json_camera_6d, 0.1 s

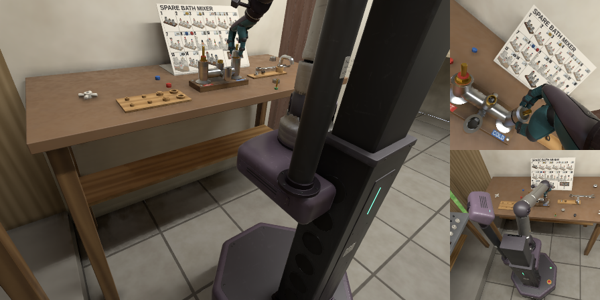R 46 -389 970, -5 84 53, -57 -46 68, 29, tips 15 24 124, 24 68 125, 7 67 125, -10 43 56, -22 42 51. Base. Camera 1151, 5 -84 -53
{"arm": {"position": [0.046, -0.389, 0.970], "rotation": [-0.822, 0.267, -0.502, -0.567, -0.464, 0.681], "gripper": 0.029, "thumb": [0.015, 0.024, 0.124], "index": [0.024, 0.068, 0.125], "middle": [0.007, 0.067, 0.125], "ring": [-0.010, 0.043, 0.056], "little": [-0.022, 0.042, 0.051]}, "base": [0.000, 0.000, 0.000]}

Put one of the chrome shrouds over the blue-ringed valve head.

{"arm": {"position": [0.046, -0.385, 0.973], "rotation": [-0.822, 0.268, -0.502, -0.567, -0.465, 0.680], "gripper": 0.014, "thumb": [0.017, 0.041, 0.120], "index": [0.023, 0.058, 0.123], "middle": [0.007, 0.061, 0.123], "ring": [-0.010, 0.044, 0.056], "little": [-0.021, 0.041, 0.052]}, "base": [0.000, 0.000, 0.000]}
